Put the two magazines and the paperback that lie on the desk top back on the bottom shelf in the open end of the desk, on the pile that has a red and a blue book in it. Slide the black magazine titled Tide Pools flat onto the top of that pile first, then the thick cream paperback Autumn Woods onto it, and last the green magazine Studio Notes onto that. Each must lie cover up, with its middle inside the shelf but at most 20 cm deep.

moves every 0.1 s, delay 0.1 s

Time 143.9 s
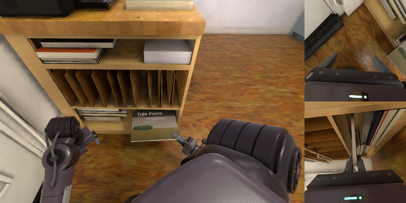C546 R528678360428501569500600499012e568619257 L428640312488598512572501569110e440622223 E456546

R500504537503503503500
R500504536503502503500
R500504536502502503500
R500504534
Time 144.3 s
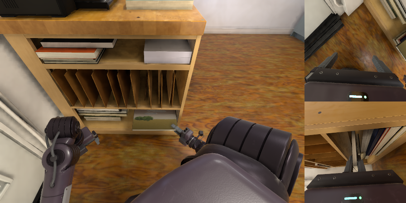C546 R528681374430500572500600499012e566622272 L428640312488598512572501569110e440622223 E456546

R500504532503501502500
R500505529503501502500
R499506524
R500506518
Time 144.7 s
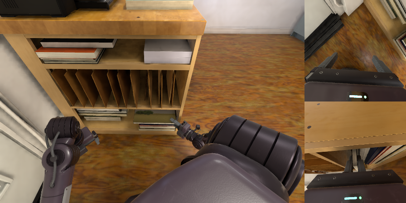C546 R529686388431500573500600500012e564620290 L428640312488598512572501569110e440622223 E456546

R500505511e492494527
R500500504e495497513
Re497499506
Re497500504
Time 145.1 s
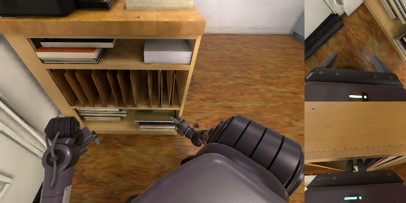C546 R529687390431500572500600500012e563618297 L428640312488598512572501569110e440622223 E456546

Re497500503
Re498500502
Re498500503
R500498499500500500524
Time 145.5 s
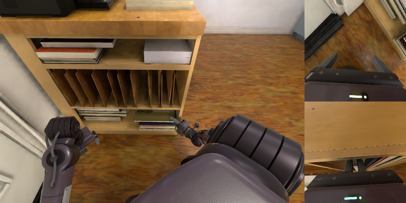C546 R529687390431500573500600500012e563619297 L428640312488598512572501569110e440622223 E456546

hold
R500499499
hold
hold
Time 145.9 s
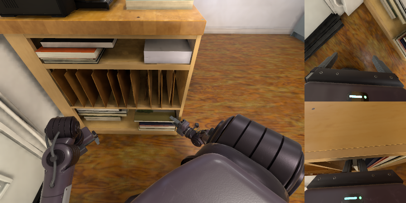C546 R529687390431499573500600500033e563619297 L428640312488598512572501569110e440622223 E456546

hold
R498499497
R493500485500500499500
R488500471
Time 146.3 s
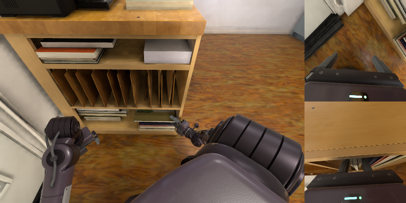C546 R527688386431500572501600500036e563620293 L428640312488598512572501569110e440622223 E456546

R486500465
R485499468500501500472
R482499481500504500500
R479498495501507500500
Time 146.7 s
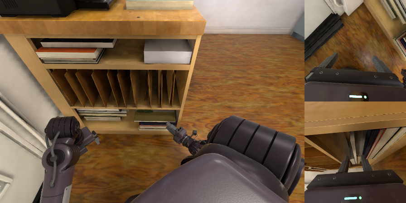C546 R520688376433501574501600500031e561624275 L428639312488598512572501569110e440622223 E456546

R477498502501508500500
R477499503500508500500
R477498503500509500500
R476498502500509500500
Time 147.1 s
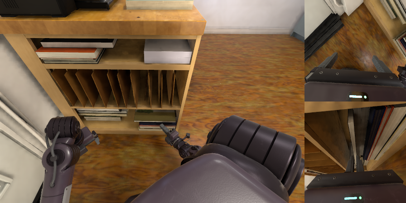C546 R509687377445501583501600500006e551627268 L428640312488598512572501569110e440622223 E456546

R477499502500508500500
R479499502500508500500
R487499501
hold
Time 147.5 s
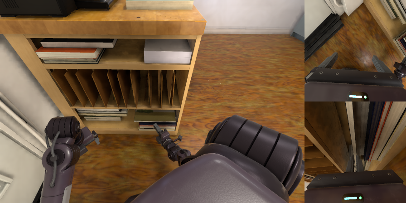C546 R502687378452501588501600500006e542628264 L428640312488598512572501569110e440622223 E456546

hold
R500499499500500500494
hold
hold
R500499500
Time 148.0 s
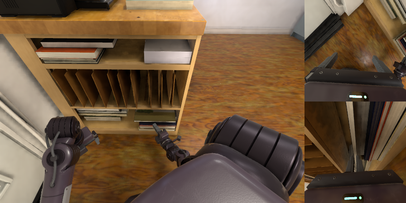C546 R502687378452501588501600500006e541628264 L428640312488598512572501569110e440622223 E456546

hold
hold
hold
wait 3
R500500500
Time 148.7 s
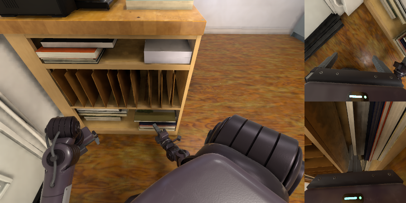C546 R502687378452501588501600500000e541628264 L428640312488598512572501569110e440622223 E456546

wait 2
R500499500
hold
R500499501
R501499508
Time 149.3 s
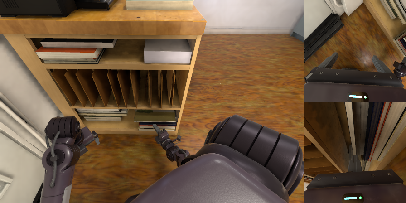C546 R502688378452501588501600500000e541628265 L428640312488598512572501569110e440622223 E456546

R501499515
R500498516
R500498515
R500499513
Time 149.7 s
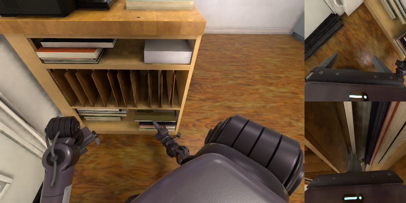C546 R502688385452501588501600500000e542628271 L428639312488598512572501569110e440622223 E456546

R500499512
hold
R501497499
R503490481e498500476
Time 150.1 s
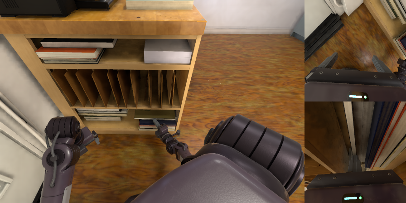C546 R502687386452501588501600500000e542628273 L428640312488598512572501569110e440622223 E456546

R504482465500500500540
R505474462500500500540
R505468470500500500540
R504461482499499499540
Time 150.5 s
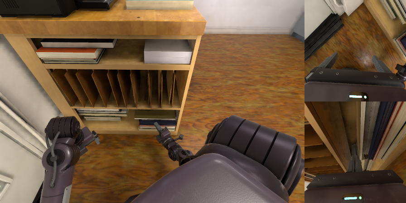C546 R504675372452502588502600498022e541626253 L428640312488598512572501569110e440622223 E456546

R503455492499498499540e518489473
R503452498499498499540e526489480
R502451499498497499540e526489485
R502450499498497499540e520490487
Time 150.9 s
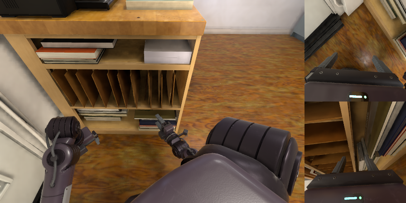C546 R506657371449506586504600496073e550621242 L428640312488598512572501569110e440622223 E456546

R502450499498498499538e514492489
R503451499498498499500e510493492
R503451499498498499500
R503451499498498498500
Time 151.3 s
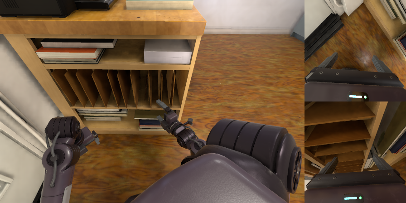C546 R507636371447510584506600492110e555618238 L428640313488598512572501569110e440622223 E456546

R503450500498498498500
R502450499498498499500
R502455499498498499500
R501472499
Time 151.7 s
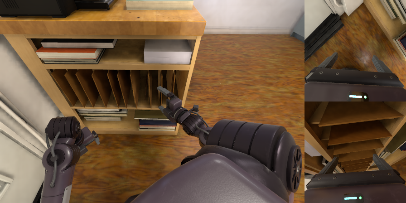C546 R508615371445514582508599488110e562616241 L428640313488598512572501569110e440622223 E456546

hold
hold
hold
hold
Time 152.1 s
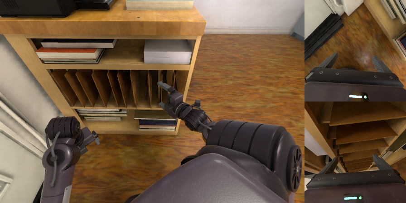C546 R508613371444515582509599488110e563616241 L428640312488598512572501569110e440622223 E456546

R500497499 L500498499
R500494499e498497500 L500495499e500496500
R501491499e498493500 L500491500e500491500
R500488500e499489501 L500488500e500488500
R500485500e500486501 L500485499e500485500
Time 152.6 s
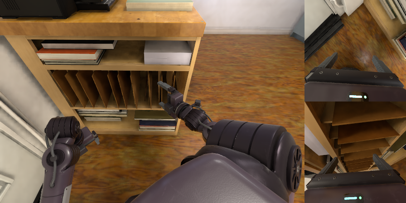C546 R508612371444514582508599488110e562616241 L428639312488598512572501569110e440621223 E456546

R500482499e500483500 L500482499e500482500
R500479499e500481500 L500480499e500480501
R500477499e500480501 L500477500e500479501
R500474499e501480502 L500474500e500478502
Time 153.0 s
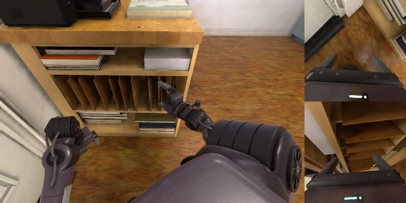C546 R508612371444514582508599488110e562616241 L428639312488598512572501569110e440622223 E456546

R500475499e501480502 L500475499e500479502
R500477499e501480501 L500478499e500480501
R500479499e500480501 L500480499e500480501
R500479499e500480501 L500480500e500480501
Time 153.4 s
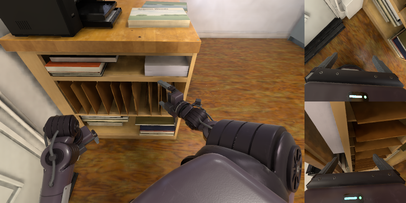C546 R508610371444514582509599488110e563616242 L428638312488598512572501569110e440622224 E456546

R500479499e500481501 L500479499e500480501
R500480499e499481501 L500480499e500480500
R500480499e499481501 L500480499e500480500
R500480500e500481501 L500481499e500480500
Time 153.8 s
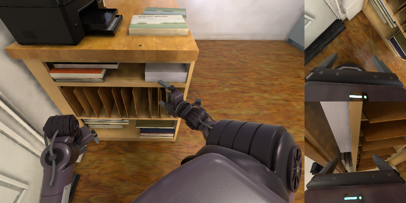C546 R508611370444515582509599488110e563615242 L428638312488598512572501569110e440620224 E456546

R500480499e500480501 L500481499e500480500
R500479499e500480501 L500479499e500480501
R500479499e500480501 L500479500e500480501
R500479499e500481501 L500480500e501480501
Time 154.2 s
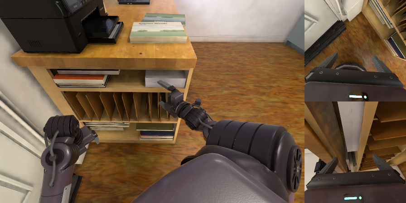C546 R508611371444514582508599488110e563616242 L428638312488598512572501569110e440622224 E456546

R500480499e499481501 L500480499e501480500
R500478499e500480501 L500478499e500479501
R500478499e500480501 L500479499e500479500
R500479499e500480501 L500480499e500479500
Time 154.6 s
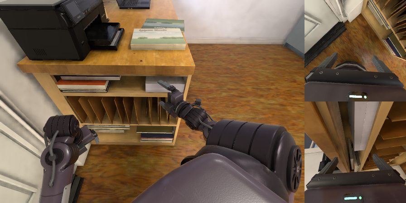C546 R508610371444514582508599488110e563615242 L428638312488598512572501569110e440620224 E456546

R500480499e499480501 L500480499e500480500
R500480499e500480501 L500480499e500480500
R500478499e500480501 L500479499e500480501
R500478499e500480501 L500479499e500479501
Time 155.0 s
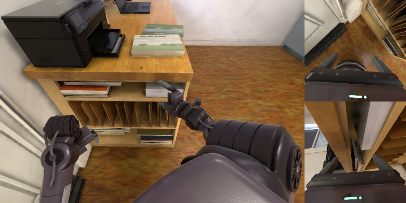C546 R508611371444514582508599488110e563616241 L428638312488598512572501569110e440622224 E456546

R500478499e500480501 L500478499e500479501
R500479499e500480501 L500479499e500479501
R500480499e499480500 L500480499e500480500
R500479499e499480501 L500480499e500479501
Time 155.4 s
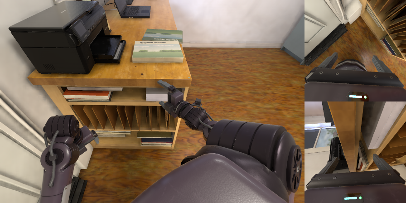C546 R508611371444514582509599488110e563615241 L428638312488598512572501569110e440620224 E456546

R500478499e500480501 L500479499e500479501
R500478499e500480501 L500478499e500479501
R500479498e500480501 L500478499e500479501
R500479498e500480501 L500479499e500480501
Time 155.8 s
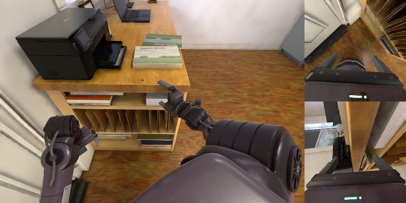C546 R508611371444514582508599488110e563615241 L428638312488598512572501569110e440620224 E456546

R500479499e500481501 L500479499e500480501
R500479499e500481501 L500480499e500480501
R500480499e500481501 L500481499e500480501
R500479499e500481501 L500480499e500480501
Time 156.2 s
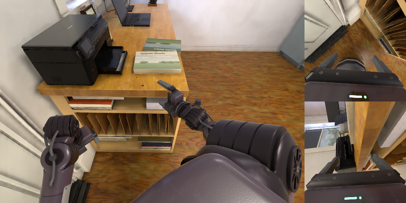C546 R508611370444514582508599488110e563615241 L428638312488598512572501569110e440621223 E456546

R500479499e500481501 L500479499e500480501
R500479499e500481501 L500479499e500480501
R500480499e500481501 L500480499e501480501
R500481499e499481500 L500482499e501480500
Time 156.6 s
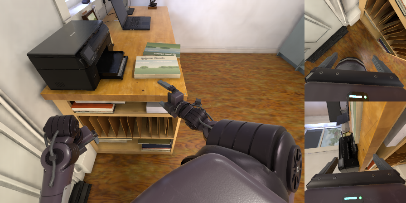C546 R508611371444514582508599488110e563615241 L428638312488598512572501569110e440620224 E456546

R500484498e498480499 L500485499e500480499
R500487498e498483499 L500488499e500483498
R500491499e499490500 L500491499e501489500
R500494499e500496501 L500494499e500495501
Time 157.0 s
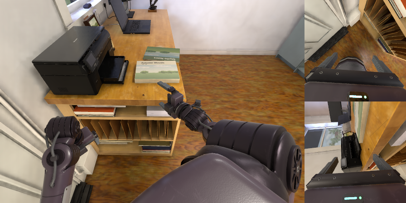C546 R508612370444514582509599488110e562616241 L428640312488598512572501569110e440622223 E456546

Re500499501
hold
hold
R494495520499502499500
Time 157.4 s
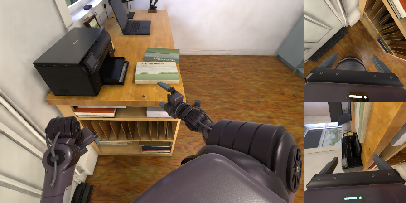C546 R508612370444514582508599488110e562616241 L428640312488598512572501569110e440622223 E456546

R489491541498504498500
R488491550498504498500
R490492550497503498500
R494493549
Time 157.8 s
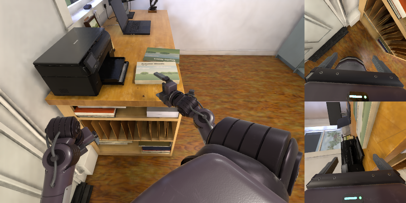C546 R503610391449519584510598484110e561624264 L428640312488598512572501569110e440622223 E456546

R498495549498500499500e494502556
R501498549498499499500
R502498550499498499500
R502499550499498499500
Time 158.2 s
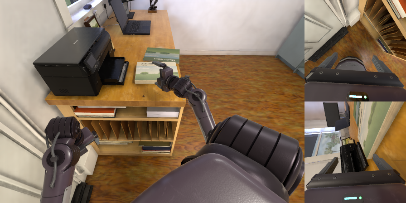C546 R503609416448522582512598482110e559623288 L428640312488598512572501569110e440622222 E456546

R503498551499498499500
R502498550498498498500
R502498550498498498500
R502499550499497499500e488473548
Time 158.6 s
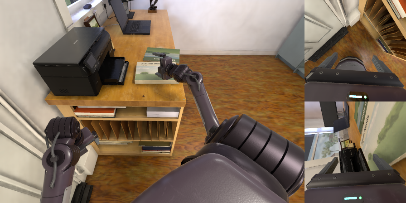C546 R504609436446525580515597480110e558614309 L428640312488598512572501569110e440622222 E456546

R502499546499498499500
R502499527499499499500
R502498507
hold
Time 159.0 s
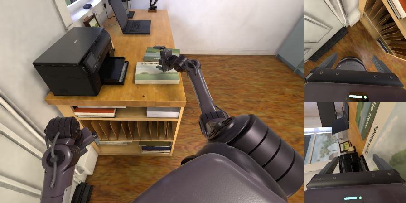C546 R505609449444526579516596479110e555606321 L428640312488598512572501569110e440622222 E456546

hold
hold
hold
hold
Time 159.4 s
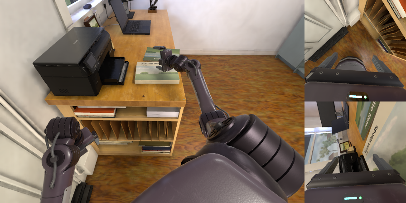C546 R505609449444526579516596479110e555606321 L428640312488598512572501569110e440622222 E456546

R499499498
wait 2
R500498498
hold
R500503498
